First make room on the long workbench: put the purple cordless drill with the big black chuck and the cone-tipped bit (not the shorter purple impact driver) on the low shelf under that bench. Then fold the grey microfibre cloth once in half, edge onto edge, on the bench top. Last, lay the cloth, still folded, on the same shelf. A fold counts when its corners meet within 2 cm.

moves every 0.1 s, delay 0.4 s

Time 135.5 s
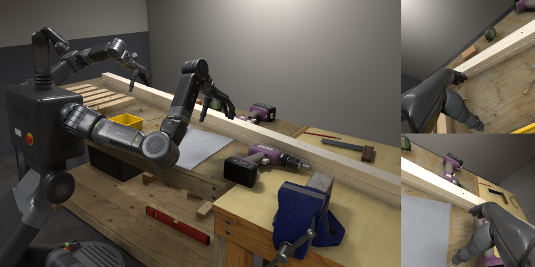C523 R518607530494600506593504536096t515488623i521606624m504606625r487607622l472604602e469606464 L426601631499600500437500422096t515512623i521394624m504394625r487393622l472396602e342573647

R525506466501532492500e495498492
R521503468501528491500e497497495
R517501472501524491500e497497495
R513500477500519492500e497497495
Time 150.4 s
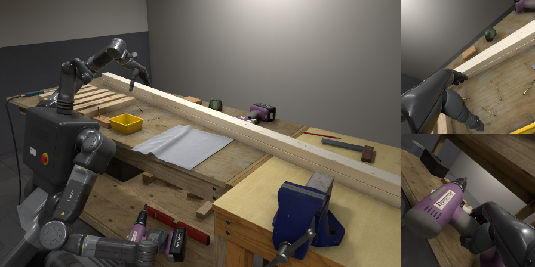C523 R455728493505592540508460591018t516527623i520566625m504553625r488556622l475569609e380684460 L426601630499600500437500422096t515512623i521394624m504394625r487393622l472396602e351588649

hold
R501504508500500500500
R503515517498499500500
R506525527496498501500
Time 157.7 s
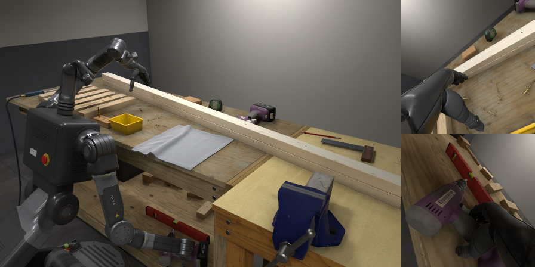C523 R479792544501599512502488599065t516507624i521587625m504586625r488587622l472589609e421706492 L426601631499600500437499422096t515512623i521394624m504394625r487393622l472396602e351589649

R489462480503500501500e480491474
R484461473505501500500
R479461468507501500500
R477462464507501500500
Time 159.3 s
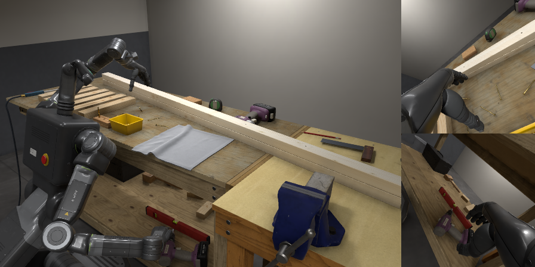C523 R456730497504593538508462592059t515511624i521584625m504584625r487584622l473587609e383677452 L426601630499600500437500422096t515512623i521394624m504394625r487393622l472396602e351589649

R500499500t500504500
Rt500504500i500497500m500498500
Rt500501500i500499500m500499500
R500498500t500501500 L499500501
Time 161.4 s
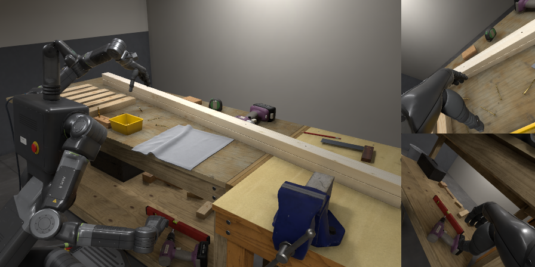C523 R455710493505591542508458590041t515519624i521574625m504575625r487575622l472577609e380662451 L426601630500600500437500422096t515512623i521394624m504394625r487393622l472396602e345578648

R500476501e500481497 Le495488498
R500476501e500481497 Le495488498
R500475501e500481497 Le496488498
R499475501e499481498 Le496489498
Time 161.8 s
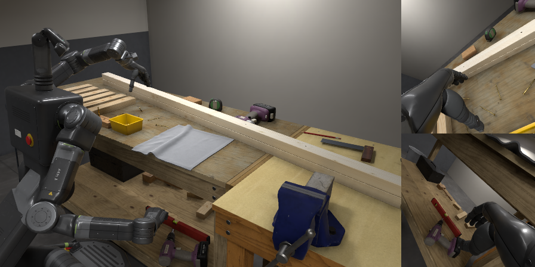C523 R455700493505591541508458590041t515519624i521574625m504575625r487575622l472577609e380654449 L426601630499600500437500422096t515512623i521394624m504394625r487393622l472396602e342573647

R499477501e499481498 L499499501e496488498
R499478500499500500500e500481498 Le497488498
R500479500e501481498 Le497489498
R500478501e501481499 L500500501e497488498
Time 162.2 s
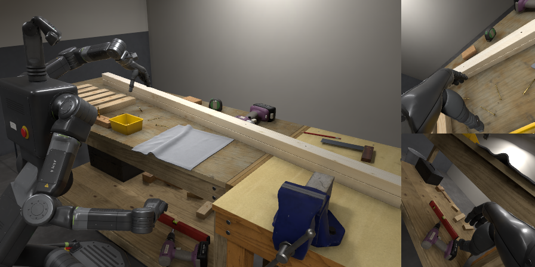C523 R455690493505591541508458590041t515519624i521574625m504575625r487575622l472577609e380646448 L426601630499600500437500422096t515512623i521394624m504394625r487393622l472396602e340568646

R500478501e500480499 Le497488498
R499479501e500480499 Le497488498
R499480501e500480499 Le498488499
R500481501e500480500 Le498488499
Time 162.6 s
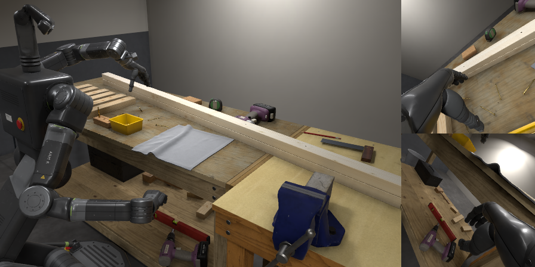C523 R455681493505591541508459591041t515519624i521574625m504575625r487575622l472577609e379638448 L426601630500600500437500422096t515512623i521394624m504394625r487393622l472396602e339563645

R500482501e501480500 Le498488499
R500483501e501482500 L500499501e499489499
R499484501e500486500 Le499492499
R499486501e500488500 Le499493500
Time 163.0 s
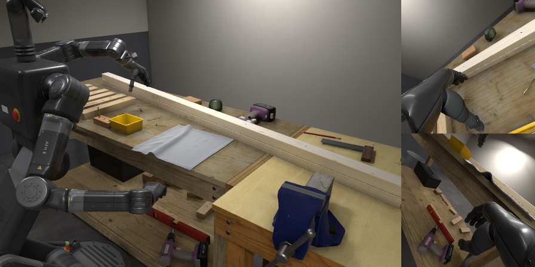C523 R455673493505591541508459591041t515519624i521574625m504575625r487575622l472577609e379630447 L426601630500600500437500422096t515512623i521394624m504394625r487393622l472396602e338558645

R499487501e500489500 Le499494500
R500489501e501490499 Le499495500
R500491501e501493499
R500493500e501494500
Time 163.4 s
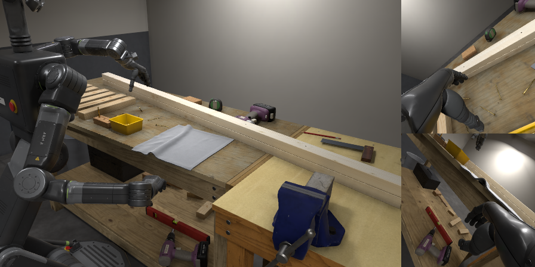C523 R455667493505591541508459591041t515519624i521574625m504575625r487575622l472577609e379623447 L426601630499600500437500422096t515512623i521394624m504394625r487393622l472396602e338554644

R499494500
R499496501
L499499501
hold
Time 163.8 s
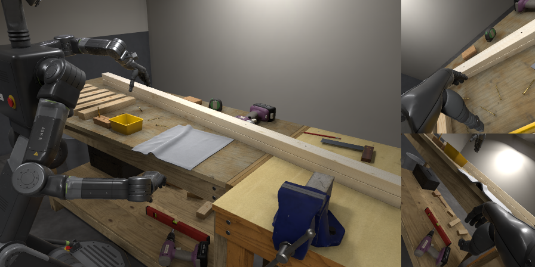C523 R455663492505591541508459591041t515519624i521574625m504575625r487575622l472577609e379620447 L426601630499600500437500422096t515512623i521394624m504394625r487393622l472396602e338552644

hold
hold
R499486499498503498500 L502501491500501499500t500499500r500503500l500502501
R499471498496506495500 L505504479500502499500t500493502i500503501m500502500r500506500l500504502
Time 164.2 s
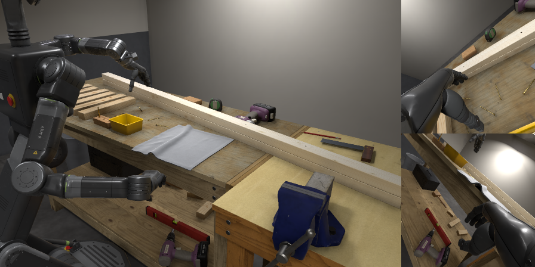C523 R455663492505591541508459591041t515519624i521574625m504575625r487575622l472577609e379620447 L426601630500600500437500422096t515512623i521394624m504394625r487393622l472396602e338552644

R501458498494509492500 L508507466501502499500t500499501i500502501r500502500l500501501
R504451500494511491500 L510508459501503499500t500495501i500507501m500508500r500505500l500503502
R508449504494513490500 L511509454501504499500t500495500i500505500m500511500r500505500l500506503e530502484
R512451510494513490500 L511510453501503499500t500492501i500508500m500512500r500507500l501507503e531503482
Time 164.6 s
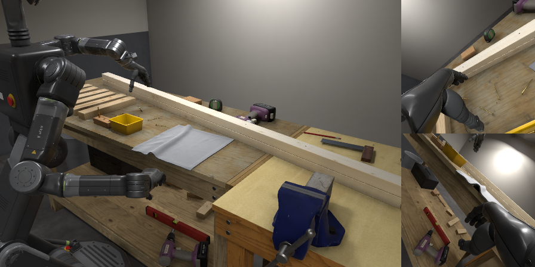C523 R455657492510592538511461592041t515519624i521574625m504575625r487575622l472577609e376618446 L427602626500600500436500423096t515510624i521395624m504394625r488396622l472398603e340552644

R520458518495513493500e509502500 L512510453501503499500t500490500i500505498m500505500r500510500l501508504e531504480
R528465525496512495500e527507500 L512510452501504499500i500504498m500506500r500507500l500507503e532506477
R534474531496511498500e544509500 L513509454501504498500i500506499m500505500r500510500l500508502e531505475
R537480535497510502500e558512501 L512512453501504499500t500497498i500506500m500507500l500508501e530513473
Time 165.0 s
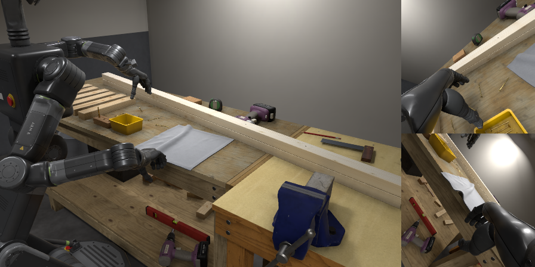C523 R459637492528592526522468592041t515519624i521574625m504575625r487575622l472577609e370615444 L432606607502600502433503426085t515504624i521404627m504405625r488402622l472404606e351554637

R538483535497508506500e569507504 L512510453501503499500t500492500i500510500m500510500r500510500e529515471
R538484533498507510500 L512510452501503498500t500488500i500512500m500512500l500504500e529518467
R537483528499505514500 L511509454501504498500t500488500i500510500m500510500l500505500e525515468
R535482524499504516500 L510509455501504499500t500491500i500505500m500505500r500505500l500505500e524517465
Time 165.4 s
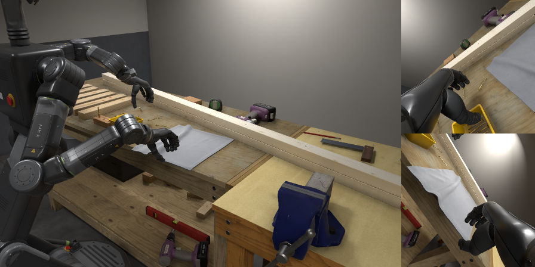C523 R473626503534593515536472589041t515519624i521574625m504575625r487575622l472577609e387618444 L437610587504600504429505430069t515496624i521412625m504412625r488414622l473414609e364557627

R528483517500502514500 L508507463501503499500t500497500i500503500m500503500r500505500l500505500e519514469
R520486511501501511500 L506505473m500501500
R510490506500500506500 L502501486500501499500t500493499i500506500m500503500
R502496503500500502500 L499500496t500499500i500501500m500501500
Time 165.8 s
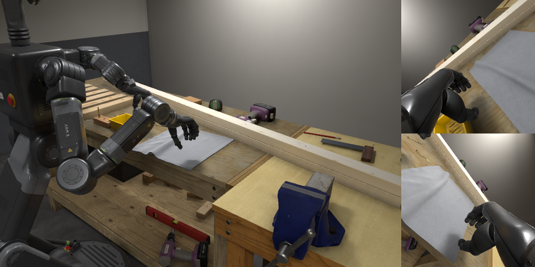C523 R489619515517598511548482586041t515519624i521574625m504575625r487575622l472577609e420615447 L442614566506600505425508434044t515483624i521424625m504424625r488421622l473420609e375564613

Lt500496500i500502500m500502500
R499499501 L499499501t499502500i500498500m500499500
hold
R500499500
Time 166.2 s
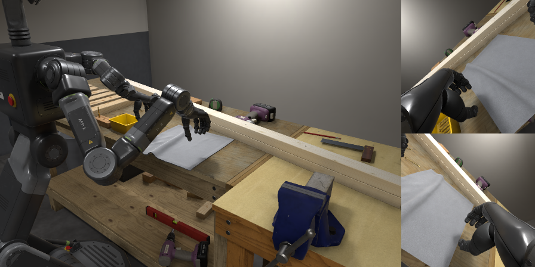C523 R494616518507599511550487586041t515519624i521574625m504575625r487575622l472577609e430610448 L444616559507600506424509435038t515479624i521428625m504426625r488425622l473423609e378566607

Lt500501500
hold
L499498501
hold
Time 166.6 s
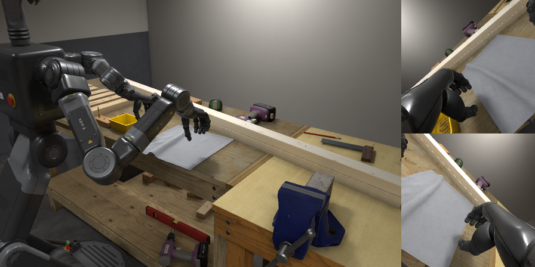C523 R494616518507599512550486586041t515519624i521574625m504575625r487575622l472577609e430610448 L444616559507600506424509435039t515480624i521426625m504426625r488425622l473423609e378566607

hold
hold
R505507508498501501500i500501500 L505507506499501501500i500499500e499510499
R511515515497502502500t500499500m500501500r500501500l500501500 L511516511498502501500t500501500m500499500r500499500l500499500e496522500
R518523523496503502500i500501500 L517524516498502502500e494531499
